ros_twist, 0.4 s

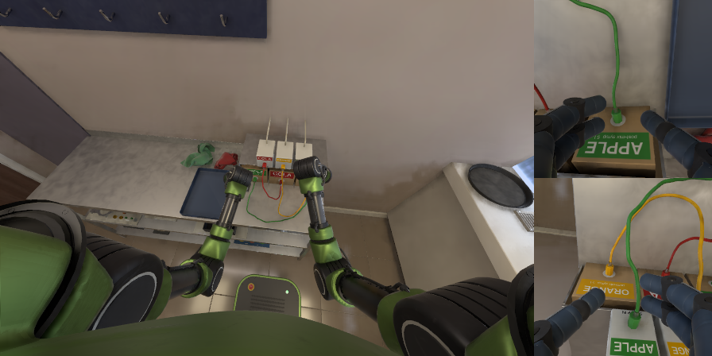R 553 -146 261, 29 3 -96, -22 98 -3, 33, tips 0 -26 146, 12 24 147, -12 24 146. L 557 194 166, 30 -13 -95, 22 97 -7, 32, tips 0 25 146, 12 -24 147, -12 -24 147. Base. Camera 104 9 950, 55 7 -83, 12 -99 0

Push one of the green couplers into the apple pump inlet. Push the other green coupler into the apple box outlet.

right_twist: {linear: {x: -0.093, y: -0.035, z: 0.006}, angular: {x: -0.01, y: -0.09, z: 0.00}}
right_gripper: {position: 0.033}
right_thumb: {thumb_x: 0.000, thumb_y: 0.000, thumb_z: 0.000}
right_index: {index_x: 0.000, index_y: 0.000, index_z: 0.000}
right_middle: {middle_x: 0.000, middle_y: 0.000, middle_z: 0.000}
left_twist: {linear: {x: -0.087, y: 0.033, z: 0.059}, angular: {x: -0.01, y: -0.09, z: 0.00}}
left_gripper: {position: 0.032}
left_thumb: {thumb_x: 0.000, thumb_y: 0.000, thumb_z: 0.000}
left_index: {index_x: 0.000, index_y: 0.000, index_z: 0.000}
left_middle: {middle_x: 0.000, middle_y: 0.000, middle_z: 0.000}
cmd_vel: {linear: {x: 0.000, y: 0.000}, angular: {z: 0.000}}
